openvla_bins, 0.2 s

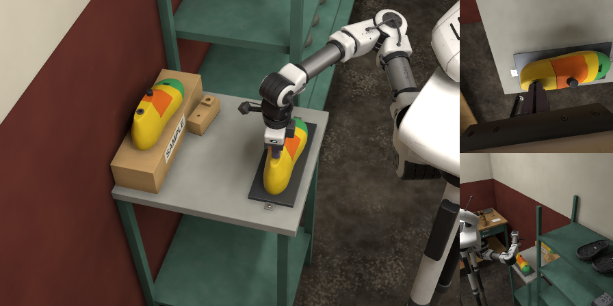R 119 -2 1691, 4 64 77, 18 -76 63, 3. Base. Camera 1402, -5 -67 -74

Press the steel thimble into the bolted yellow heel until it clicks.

128 129 130 128 128 128 15 128 128 128
